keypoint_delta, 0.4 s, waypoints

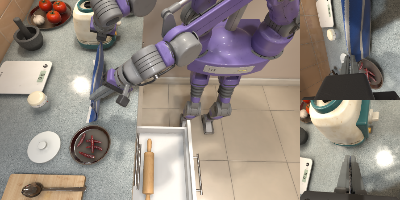R -202 533 593, -32 83 45, 94 35 3, 2. L -188 535 326, -75 66 -2, 66 75 2, 2. Camera 1090, -2 86 51, 100 2 0

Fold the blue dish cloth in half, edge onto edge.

R574561496470473511474485511 L557550501498497501504504501
